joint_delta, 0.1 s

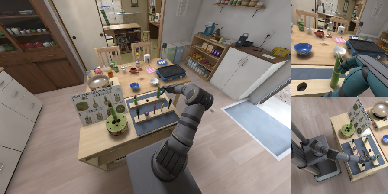R joints 59 52 31 86 36 15 -36, 576 -244 205, 27 43 -86, 85 -53 0, 58, tips 13 4 105, 17 75 106, 4 74 105. Torso joints 596. Base. Camera 14 129 847, 63 -25 -73, -36 -93 0

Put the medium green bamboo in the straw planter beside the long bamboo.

R427597413291478584567501t500500500i500500500m500500500 B500500500
